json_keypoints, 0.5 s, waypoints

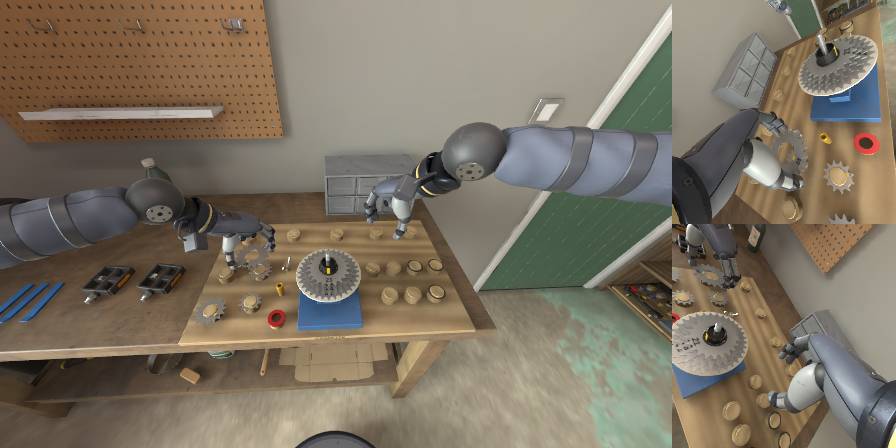R 499 -89 225, 1 0 -100, 78 62 1, 53, tips 15 13 124, 24 81 126, 6 81 126, -10 40 66, -21 39 59. L 478 210 142, 2 1 -100, -68 73 0, 74, tips 15 -1 125, 24 -89 125, 6 -90 125, -10 -41 61, -22 -40 55. Base. Camera 134 3 543, 75 3 -66, 3 -100 0
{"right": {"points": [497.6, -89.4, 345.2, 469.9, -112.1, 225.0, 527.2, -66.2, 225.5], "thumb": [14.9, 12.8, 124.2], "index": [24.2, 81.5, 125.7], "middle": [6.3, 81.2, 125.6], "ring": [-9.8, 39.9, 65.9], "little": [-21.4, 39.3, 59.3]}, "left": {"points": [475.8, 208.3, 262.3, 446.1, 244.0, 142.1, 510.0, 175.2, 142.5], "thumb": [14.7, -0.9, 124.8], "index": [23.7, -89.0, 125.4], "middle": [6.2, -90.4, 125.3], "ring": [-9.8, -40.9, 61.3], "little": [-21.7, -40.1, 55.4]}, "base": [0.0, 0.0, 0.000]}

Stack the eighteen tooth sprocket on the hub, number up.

{"right": {"points": [521.9, -138.3, 345.8, 494.5, -162.6, 225.7, 551.1, -115.2, 225.9], "thumb": [15.0, 12.5, 124.2], "index": [24.2, 81.6, 125.7], "middle": [6.3, 81.3, 125.6], "ring": [-9.8, 39.9, 65.8], "little": [-21.2, 39.3, 59.4]}, "left": {"points": [451.0, 95.8, 337.4, 421.7, 122.0, 217.3, 485.1, 73.8, 217.7], "thumb": [15.4, -4.0, 124.5], "index": [23.7, -87.6, 125.5], "middle": [6.1, -88.2, 125.2], "ring": [-9.9, -41.1, 61.3], "little": [-21.4, -40.2, 55.4]}}
